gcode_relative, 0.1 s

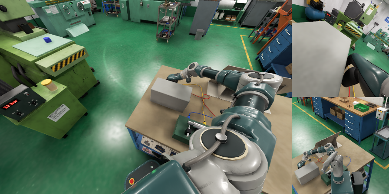R 491 -470 50, 1 16 -99, 79 60 11, 8, tips 13 34 124, 23 57 124, 7 57 125, -10 43 56, -22 42 51. Base. Head -30 52. Camera 119 -46 616, 53 -30 -79, -50 -87 0

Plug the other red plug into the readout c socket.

G91 G1 X-0.7 Y0.8 Z0.0 A0.0 B0.1 C-0.1 S0.0
